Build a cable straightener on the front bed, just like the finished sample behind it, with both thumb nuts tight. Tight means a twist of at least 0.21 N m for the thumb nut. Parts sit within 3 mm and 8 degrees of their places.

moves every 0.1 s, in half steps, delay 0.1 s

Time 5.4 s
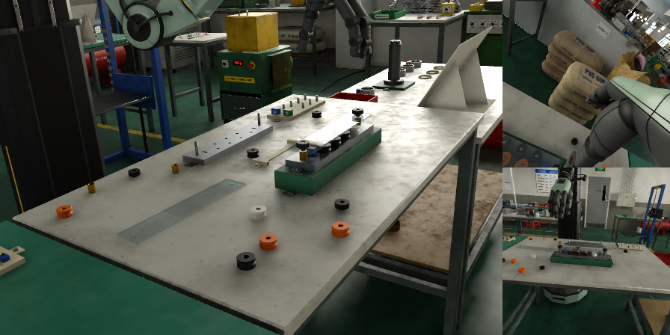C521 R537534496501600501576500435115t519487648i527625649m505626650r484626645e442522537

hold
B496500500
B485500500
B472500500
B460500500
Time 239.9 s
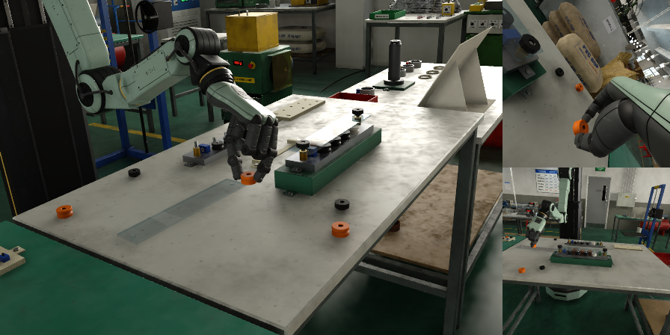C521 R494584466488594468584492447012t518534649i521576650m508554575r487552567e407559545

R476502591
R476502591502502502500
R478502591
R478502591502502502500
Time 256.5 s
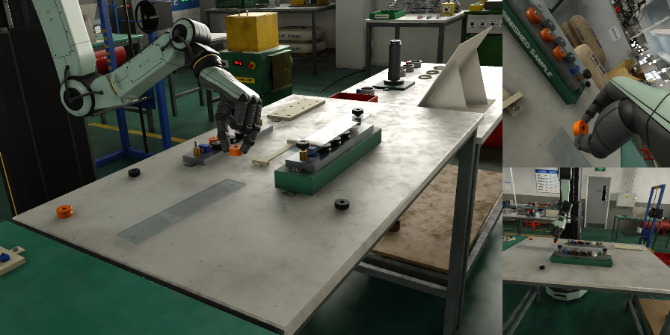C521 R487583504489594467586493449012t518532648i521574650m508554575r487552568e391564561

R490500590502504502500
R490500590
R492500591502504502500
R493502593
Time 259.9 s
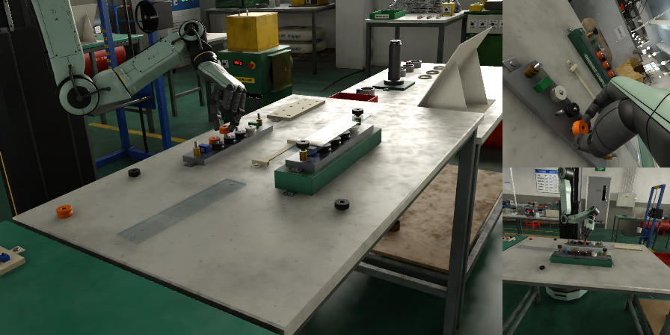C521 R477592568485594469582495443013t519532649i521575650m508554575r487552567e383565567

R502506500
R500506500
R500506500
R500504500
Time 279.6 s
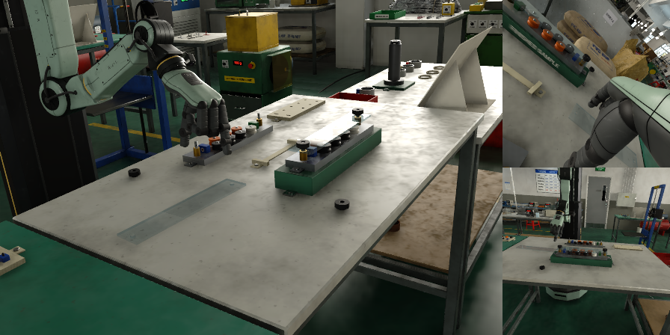C521 R469585509497600491579497438074t519492648i519620650m508552590r487549580e376565567

R479498406506502495500
R477500406506504495500
R480508414504504496500
R485520425504502498500
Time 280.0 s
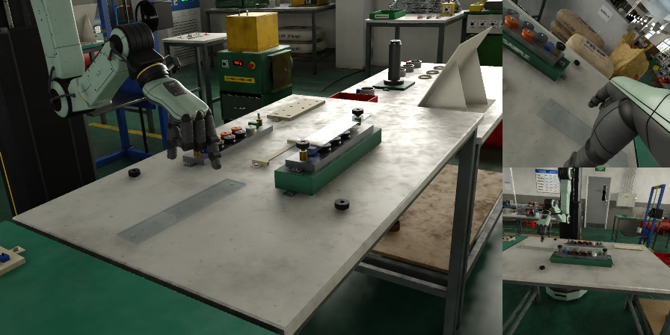C521 R465585488501600497578498437074t519492648i519620650m508552590r487549580e383565561

R489530443
R494536462500502498500
R496532478
R497522494
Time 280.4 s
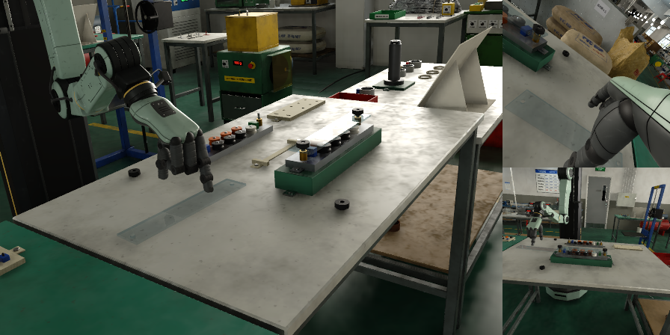C521 R462591475502600500577498436074t519492648i519620650m508552590r487549580e386564556

R500512500
R500506502
hold
hold
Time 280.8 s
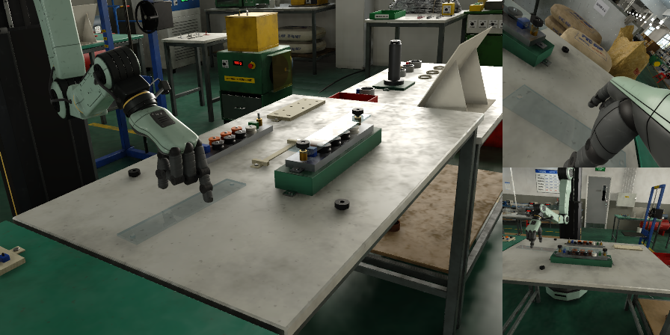C521 R462594474503600499577497436074t519492648i519620650m508552590r487549580e386564556

hold
Ri502501500m499500504
Rt500498500i505503500m498506526
Rt500496499i508505499m498532550
Rt500495499i508504499m501561552
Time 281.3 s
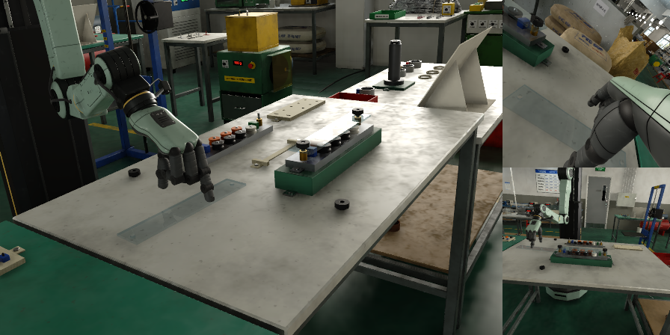C521 R462594474503600499577497436078t519491648i523622650m506554607r487549580e386564556

Rm502564531
Ri504504499m501539509
Rm501519500
hold
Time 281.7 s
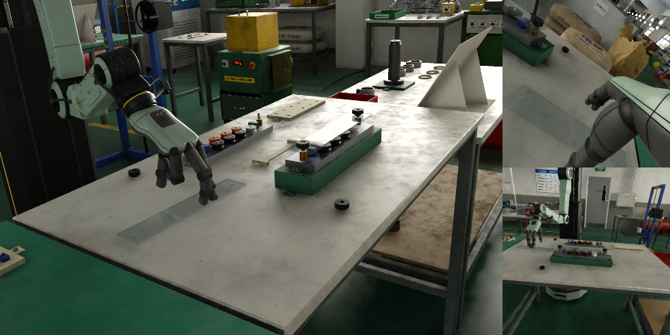C521 R462594474503600499577497436115t519487647i530622650m508620650r487549580e386564556

Rt500502501i500498500m500497500
R500504500t500505501i500494500m500490500
R500510498t500508501i500491500m500488500
R500516498t500511501i500491500m500489500
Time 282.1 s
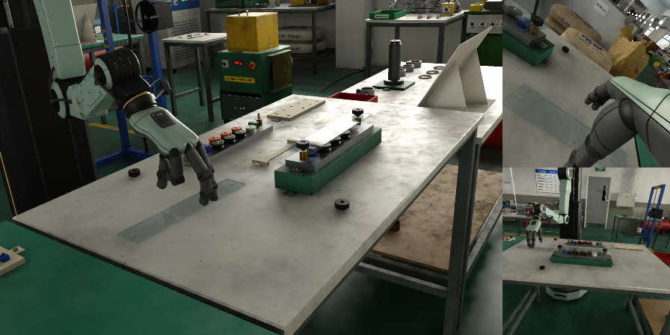C521 R462595474503600499577497436110t519489648i531619650m508617650r487549580e386564557

R500518500500498500500t501510500i500490500m500489500
R498518500t501507500i500490500m500489500
R498518498t500504498i500489500m500495500
R500518500t500503498i500494500m500495500
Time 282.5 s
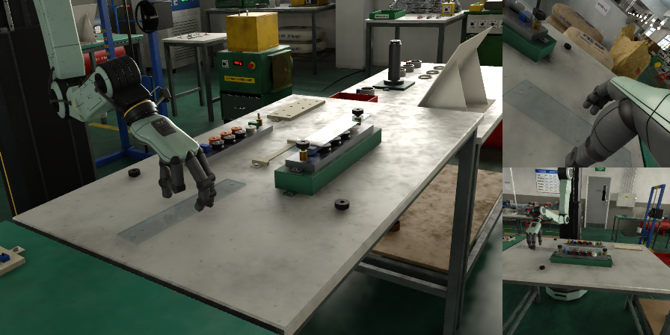C521 R462599474503600499577497436084t520502649i531607650m508603650r487549580e385564557

R500516500t500506500i500495500
R500512500t500506500
R500508502t500506500
R502510502
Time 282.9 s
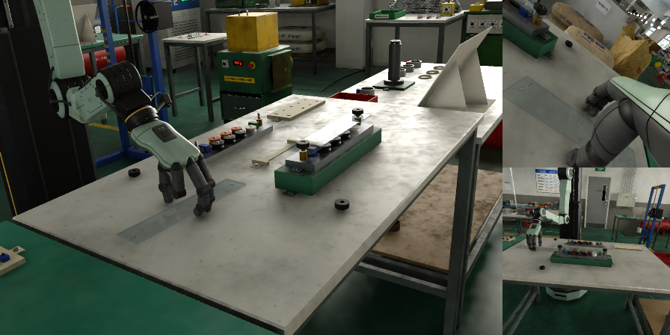C521 R462601474502600499577498436076t520505648i531600650m508600650r487549580e385564557

R502512500t500507500
Rt501506501i500498500m500498500
Rt501513501i500495500m500495500r500500497
R500510500t501521500i500491500m500492499r500500496
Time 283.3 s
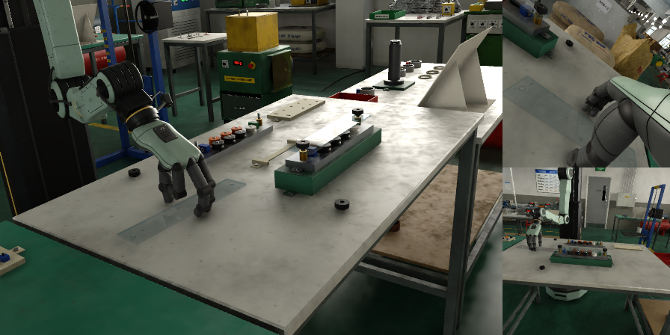C521 R462601474502600500577498436075t519505648i531599650m508599650r487549580e385564557

Rt501526499i499491500m500491499
Ri499492499m500493498r500500497
R504510498500500500500t501519498i500493499m500493499r500500497
R504508498502500502500i500493499m500493499r500500497
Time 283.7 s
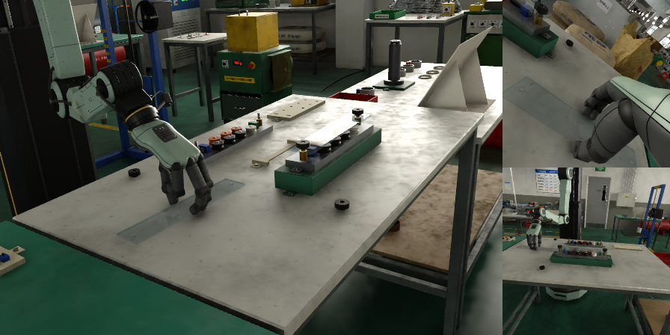C521 R462601474501600500577499436048t519522648i530589649m508589648r487549575e385564557

Rt501505500i500496500m500496501r500501497
Rt500502500i500498500m500498501
R500506502
Rr500500501
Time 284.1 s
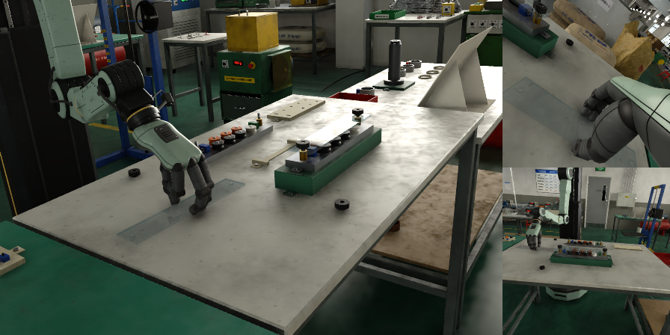C521 R462601473501600501577500436045t519522648i530587649m508587649r487550572e386564556

hold
R500504502t500498500i500504501m500505501r500500503
R500500502t500489500i501514501m500514501r500499505
R500492500t500483500i501519500m500520501r500499506
R498484500t500485500i500517499m500516500r500499505
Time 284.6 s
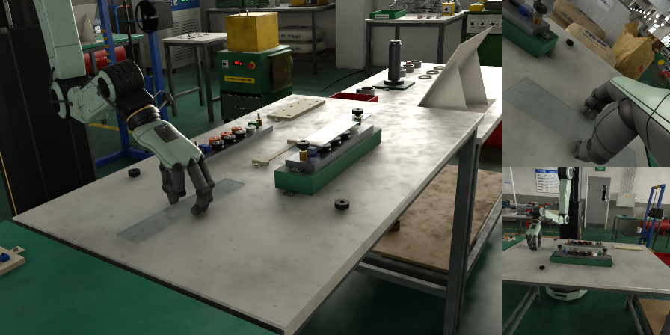C521 R462601474500600501577500436060t519516648i531595650m508596650r487549576e386564556

Ri500509500
R500496500i500503500
hold
hold
hold
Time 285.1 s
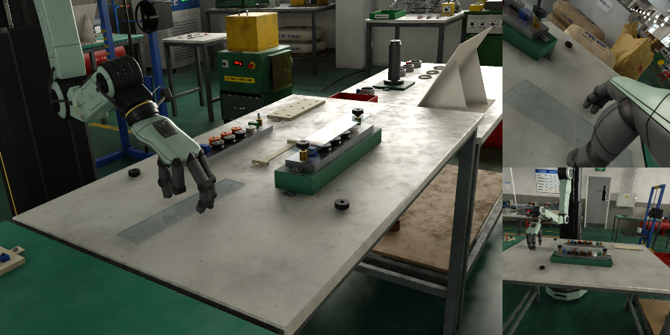C521 R462599474501600501577500436084t519504648i531608650m508608650r487548580e386564556

Rt500498501i498503501m499494499
Rt500493501i495508501m498474489
Rt500487500i492513500m499450464
Rt500486499i492513498m500454448
Rt501490498i494508497m502475454
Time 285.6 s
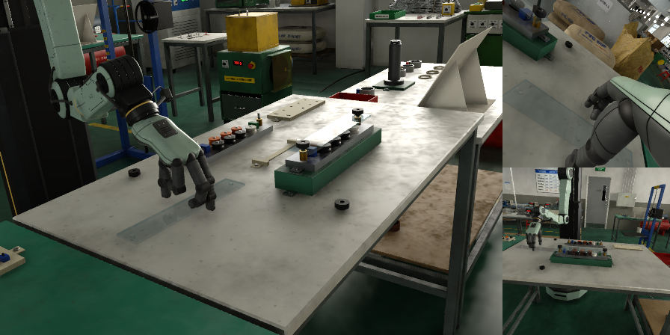C521 R462599474501600501577500436081t519497649i526617651m506578636r487548580e386564556

hold
hold
Rt500499500
hold
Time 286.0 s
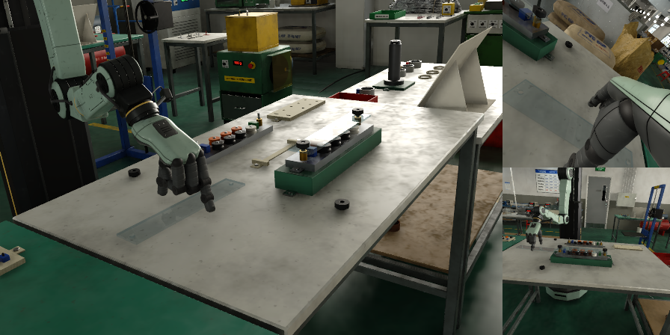C521 R462599474501600501577500436080t520487647i520620650m508553590r487548580e386564556

hold
R500502500t500507501i499499500
R500504500t500511501i499496500
Rt500511501i500493500
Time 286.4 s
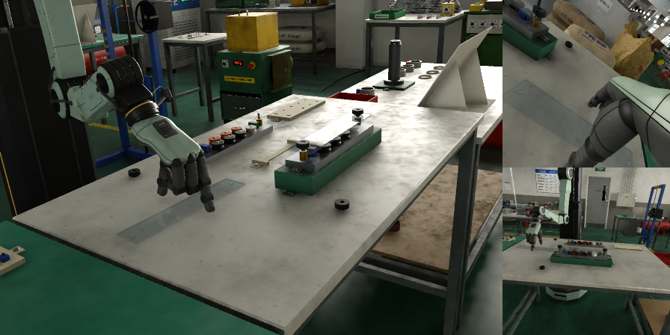C521 R462599474501600501577500436078t520488648i520619650m508553590r487548580e386564556

Rt500510500i500494499
Rt500510500
Rt500511500i500495499
Rt500509498i500493500
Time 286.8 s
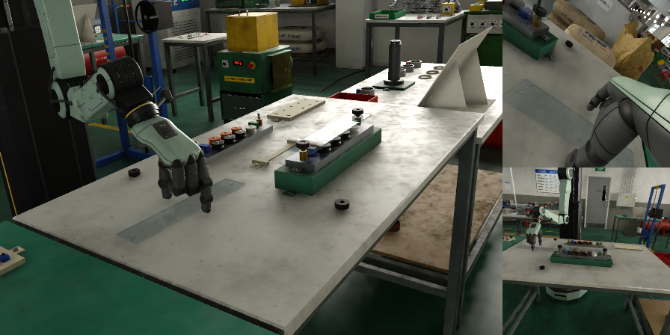C521 R462599474501600501577500436059t520503649i520610650m508553590r487548580e386564556

Rt500505500i500491496
Rt500503497i500496500
Rt500503496i500496495
Rt500503500i500497500m500499499
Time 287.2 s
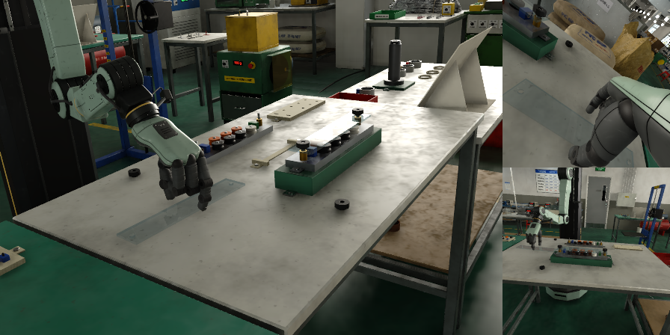C521 R462599474501600501577500436046t520512648i520600648m508553590r487548580e386564556

Rt500499501i500498496
Rt500502495i500497492
Rt501507486i501494486
Rt502509483i501496492
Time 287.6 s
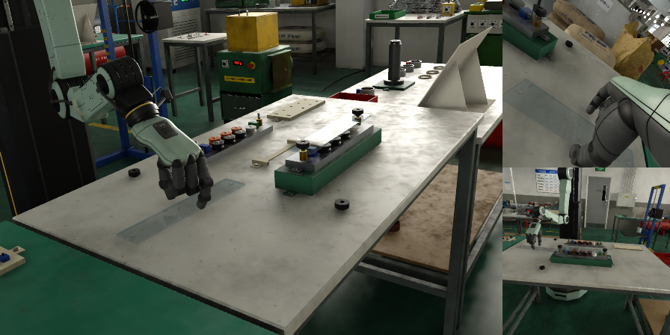C521 R462599474501600501577500436041t520514646i520597644m508552589r487548580e386564556

Rt501504491i502496492
Rt500501499i501498499
Rt499503501i501495497m500500498r500500498
Rt500501497i500500498m500501500r500501500
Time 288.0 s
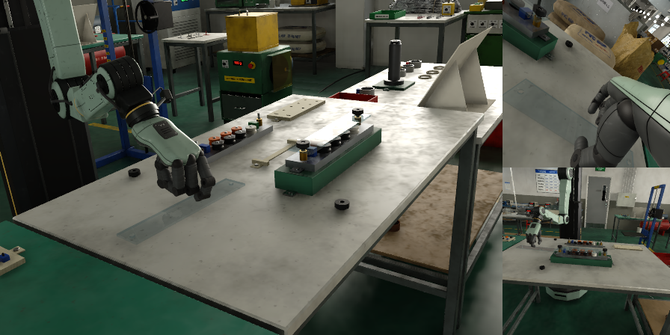C521 R462599474501600501577500436030t521522632i522590633m508552589r487548580e386564556

Rt500502500i500498499r500500499
Rt501505499i501495498m500500497r500500497
Rt501499498i500501499m500500501r500500501
hold
Rt500495500i499506502
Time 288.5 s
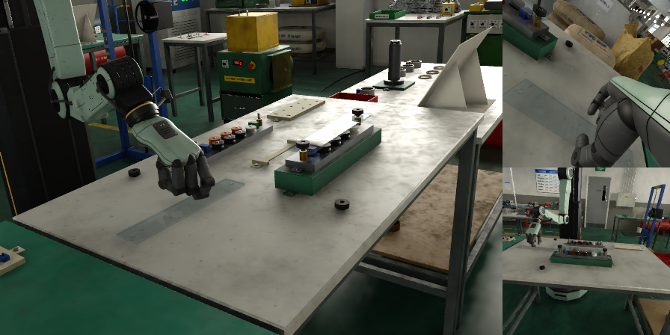C521 R462599474501600501577500436024t522526630i523586630m508553587r487549577e386564556

Rt499496505i499504505
Ri499503505
Rt498498503
hold
hold
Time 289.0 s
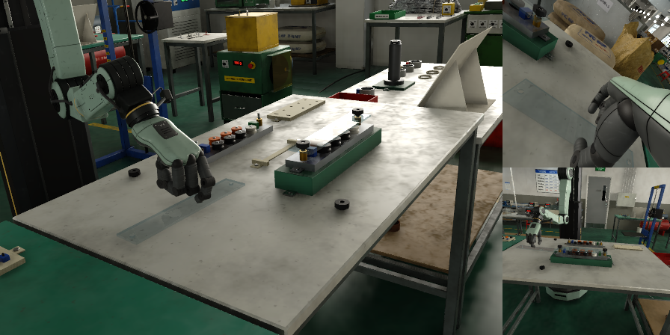C521 R462599474501600501577500436034t521520634i521593635m508553590r487549580e386564556

R500504500t501500500
R500508500t501500500
R498512498
R498514498500498500500
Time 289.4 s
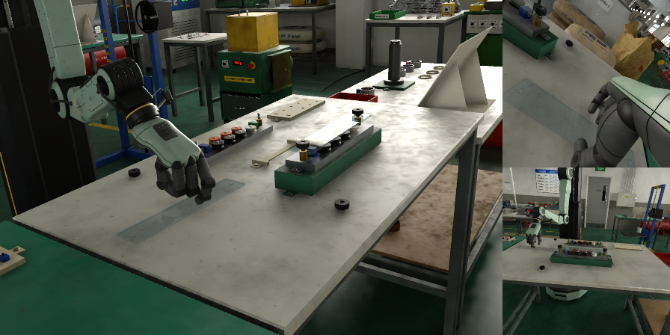C521 R462600474501600501577500436034t521520634i521593635m508553590r487549580e386564556

R496516500
R496516500
R498510498
R500506500
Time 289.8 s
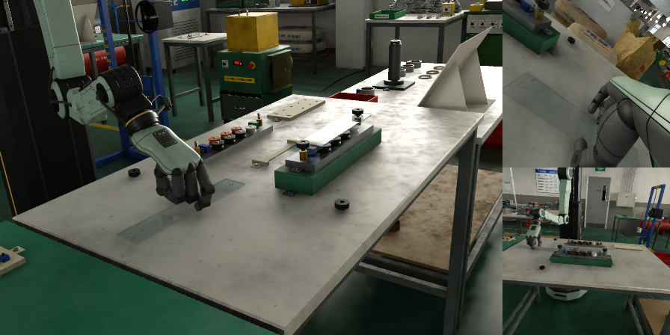C521 R461604474501600501578500437034t521520634i521593635m508553590r487549580e385564557

R500504500
R500504500
R500504500
hold
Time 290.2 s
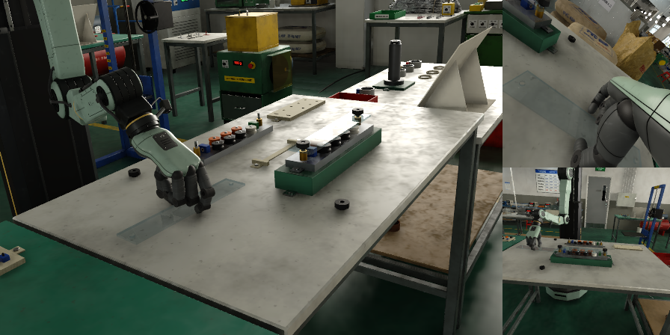C521 R461605473501600501578500437034t521520634i521593635m508553590r487549580e385564557

hold
R500504500t501503495i501497495
R500506500502500504500t501505495i501495495
R500506500
Rt499499502i500500501
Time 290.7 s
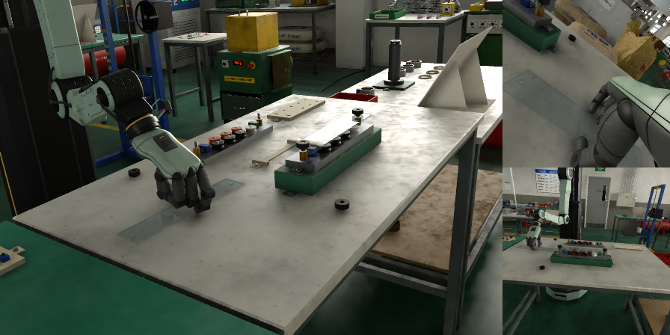C521 R461605473500600502578501437030t522522630i522590631m508553590r487549580e385564557

R500502502t499501502i500497501m500500498r500500498
R500504500t499502501i500496500m500499496r500500496
Rt500503500
Rm500500496r500500496
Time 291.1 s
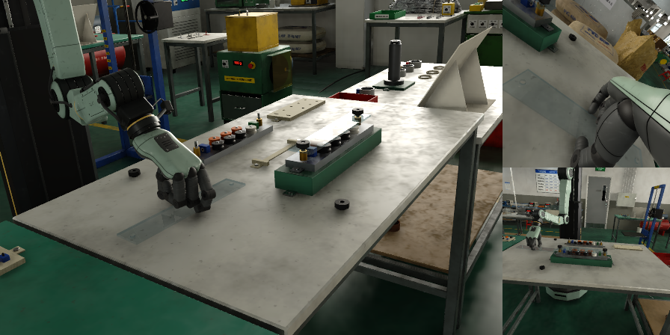C521 R461605473500600502578501437030t521522632i522590631m508553588r487549578e386564556

Rm500500496r500500497
Rm500500496r500500497
Rm500500496r500501497
hold
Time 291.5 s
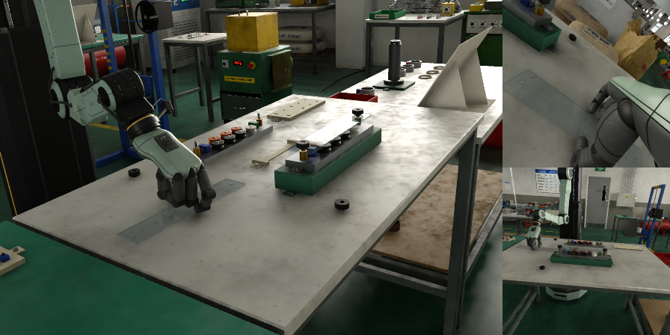C521 R461605473499600502578502437030t521522631i522590631m508552583r487549574e386564556

hold
Rm500501499r500501499
R500504500m500501500
hold
R498502500m500500501r500499501
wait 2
R500500500
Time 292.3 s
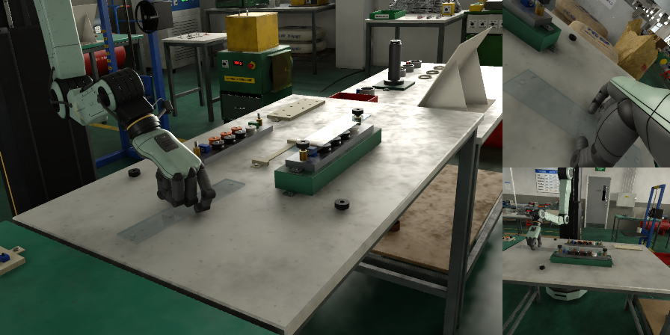C521 R461605473499600502578502437030t521522632i522590631m508553580r487550572e386564556

hold
R500498500t500504499
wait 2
Rt501505499i501496499m500500499r500501499
hold
Rt501506498i501495498m500500497r500501497
hold
Rm500501497r500501497
R500498500
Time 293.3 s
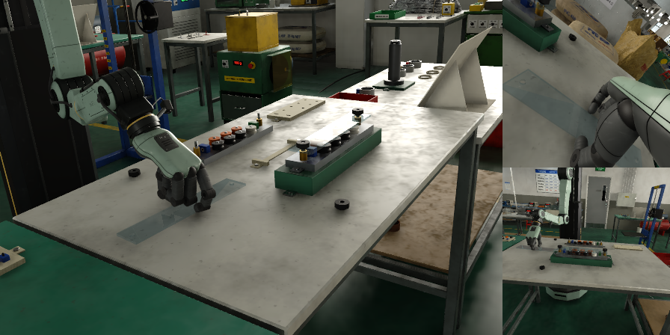C521 R461605473499600502578502437030t522522631i522590631m508553578r487551569e386564556

R500496500
R502494500
R502494500
R500494500
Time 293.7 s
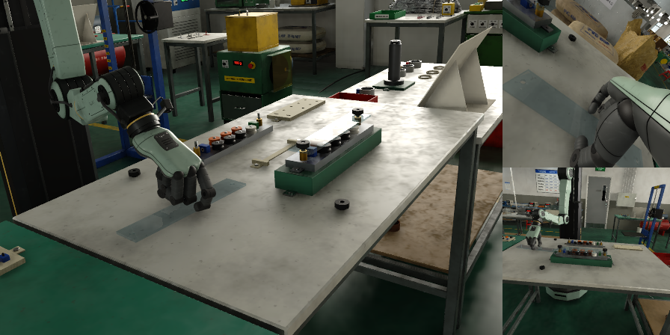C521 R461604473499600502578502437030t522523631i522590631m508554576r487552568e386564556

R498492500
R498490500
R500490500
R500492500
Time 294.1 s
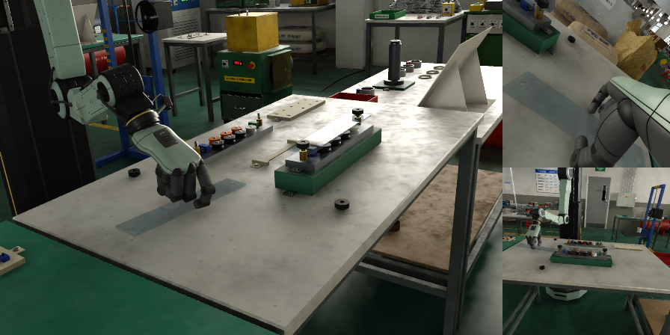C521 R461603473499600502578502437030t522523631i522590631m508554576r487552568e386564556

hold
hold
hold
R502506500
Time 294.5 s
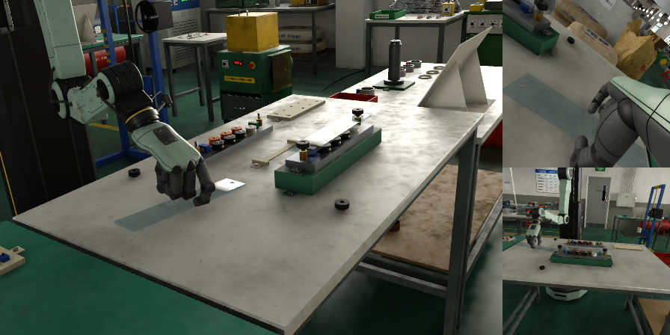C521 R461602473499600502578502437030t522523631i522590631m508554576r487552568e386564556

R502512500
R500512500
R498510500
R498508500
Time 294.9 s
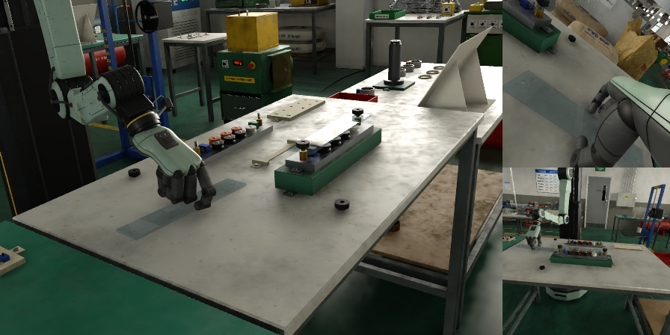C521 R461604473499600502578502437030t522523631i522590631m508554576r487552568e386564556

R500506500
hold
hold
R500498500t500505499i500496500
R500494500t500502500i500499500
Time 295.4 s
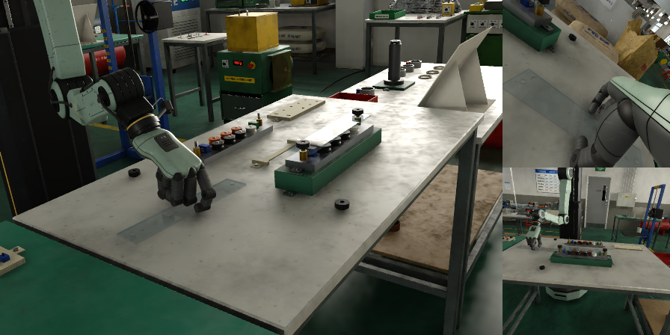C521 R461605473499600502578502437030t522522631i522590631m508554576r487552568e386564556

R500492500t500500501i500500501
R500492502t500499502i500501501
R505494507t499498502i500501502
R510496513t499498502i499502503m500499506r500498505
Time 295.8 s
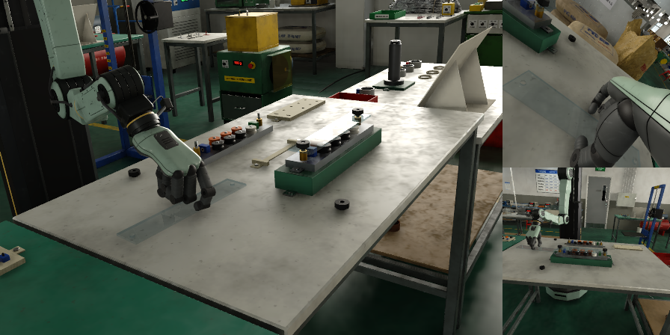C521 R461604473499600502578502437030t522522632i522590632m508554576r487552568e386564556

R516498520m500500507r500497508
R523498528i499501501m500500507r500497508
R524500530t500499500m500500507r500499507
R523504528m500499506
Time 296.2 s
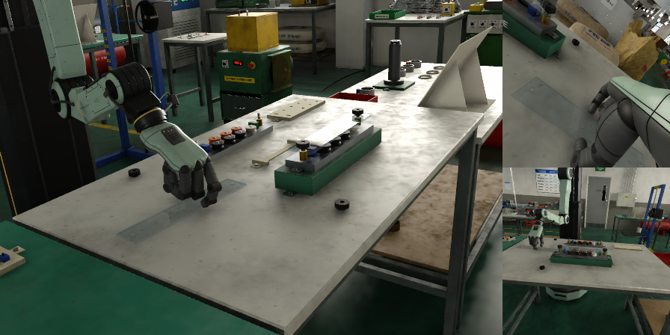C521 R465603478499600502578502437033t521520634i521592635m508554583r487548575e386564557

R516506518
R507508509r500500501
R502508504m500500501r500500501
R500506502
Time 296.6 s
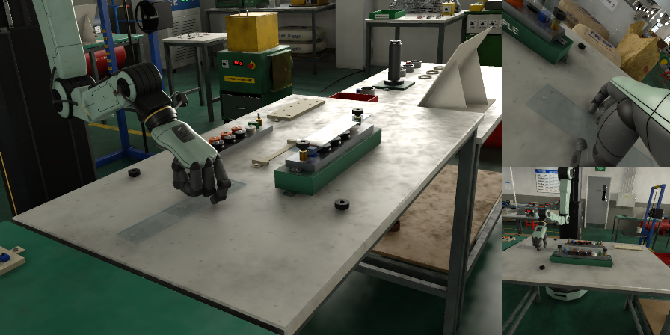C521 R468604482499600502578502437034t521519634i521592635m508553589r487548579e385564559

hold
Ri500501501
hold
hold
R500506500t501504495i501497496
